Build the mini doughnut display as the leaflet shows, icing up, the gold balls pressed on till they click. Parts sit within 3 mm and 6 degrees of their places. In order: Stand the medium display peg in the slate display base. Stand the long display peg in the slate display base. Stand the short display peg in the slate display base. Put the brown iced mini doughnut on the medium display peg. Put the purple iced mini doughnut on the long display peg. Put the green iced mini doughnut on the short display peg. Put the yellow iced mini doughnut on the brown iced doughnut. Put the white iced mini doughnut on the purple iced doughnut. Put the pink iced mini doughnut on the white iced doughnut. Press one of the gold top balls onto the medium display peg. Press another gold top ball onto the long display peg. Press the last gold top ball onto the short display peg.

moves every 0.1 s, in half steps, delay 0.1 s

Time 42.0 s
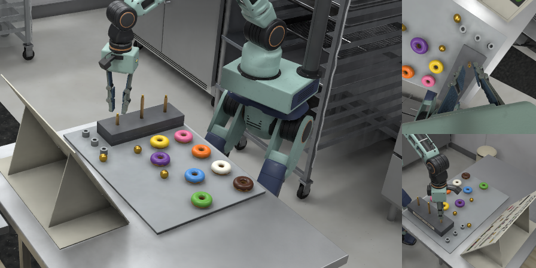C531 R464743682500600499402500518026e531639727

R561480465
R577498457501500498514
R585510450
R589512447500500500508
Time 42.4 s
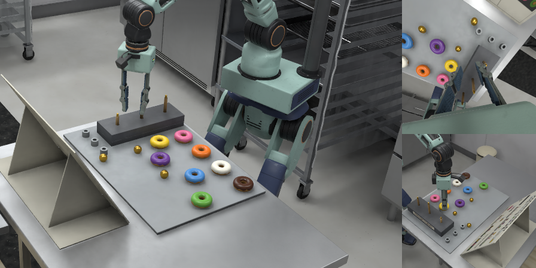C531 R478740674500600500402500518040e539635727

R589508447
R587506449500500500509
R586508451
R585508452501500498509
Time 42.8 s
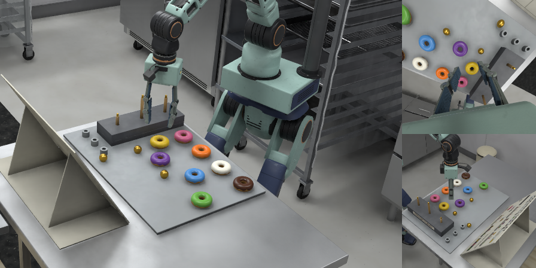C531 R497742663499600500402499518054e547633725

R588508452
R586508448498500499509
R585508445
R584510447500498500509
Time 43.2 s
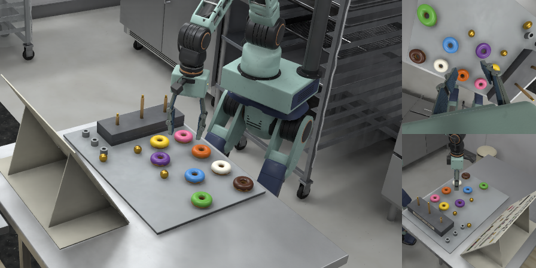C531 R516744652500600500402500518069e553633721

R584510447
R584508447
R585506450
R586508451e534514473
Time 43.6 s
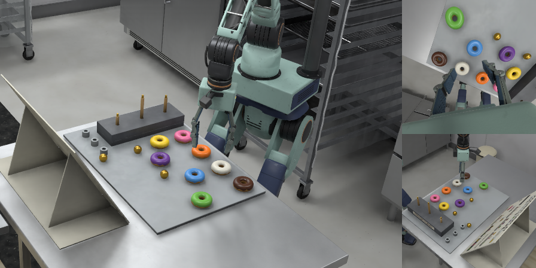C531 R534746641499600500402499518076e559635715

R587512453e534516470
R580520456e529518469
R561534465
R544550475
